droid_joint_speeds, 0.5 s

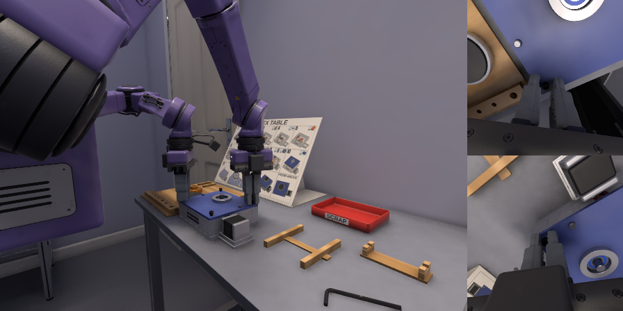R joints 148 -11 20 106 9 -47 150, 460 -83 67, 0 0 -100, -92 39 0, 9. L joints 105 34 74 127 -57 -92 -101, 344 57 67, 0 0 -100, -63 -78 0, 17. Torso joints 673. Base. Camera 86 -498 253, 61 78 -14, 79 -61 -2

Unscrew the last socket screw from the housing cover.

[-0.22, 0.46, 0.31, -0.01, -0.80, -0.19, -1.52, 1.00, 0.36, -0.11, -0.30, 0.00, 0.08, 0.36, 2.00, 1.00, -0.001, 0.000, 0.000, 0.000]
